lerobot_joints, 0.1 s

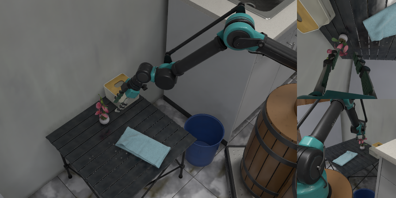R joints -78 67 138 10 58 -31, 362 859 602, -4 54 -84, -96 -24 -11, 46. Camera -718 691 1897, 65 1 -76, 1 -100 0
{"j1.pos": -77.9, "j2.pos": 67.4, "j3.pos": 137.8, "j4.pos": 10.4, "j5.pos": 58.5, "j6.pos": -30.9, "grip.pos": 39}

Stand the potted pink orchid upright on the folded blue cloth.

{"j1.pos": -76.4, "j2.pos": 68.5, "j3.pos": 135.8, "j4.pos": 12.6, "j5.pos": 56.3, "j6.pos": -26.6, "grip.pos": 39}
